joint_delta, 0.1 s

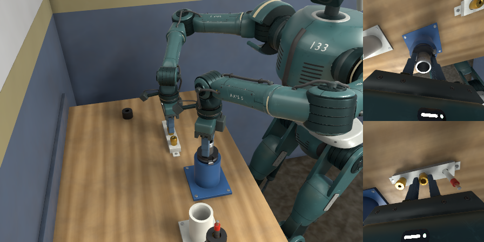R joints 86 51 -102 105 -97 77 -109, 440 -232 49, 0 -1 -100, -27 -96 1, 24. L joints 102 16 -105 95 101 -78 30, 436 18 141, 0 0 -100, -73 -69 0, 36. Torso joints 395. Base. Camera 815 621 761, -36 -72 -59, -89 46 -3

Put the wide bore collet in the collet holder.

R500500500500500500500476 L498501499501499501500511 B500500500
